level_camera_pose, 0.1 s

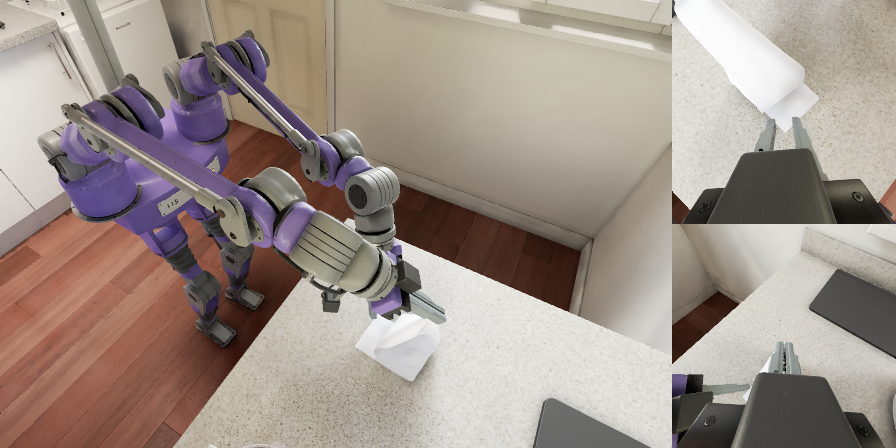R 156 543 291, 71 71 0, 0 0 -100, 1. L 86 661 363, 11 89 -44, -97 0 -25, 24. Camera 1594, 0 75 66, 100 0 0
R539636323571571500500500400001 L522665341511589456403500475024

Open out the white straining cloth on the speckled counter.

R539636323571571500500500400000 L522668339511589456403500475024
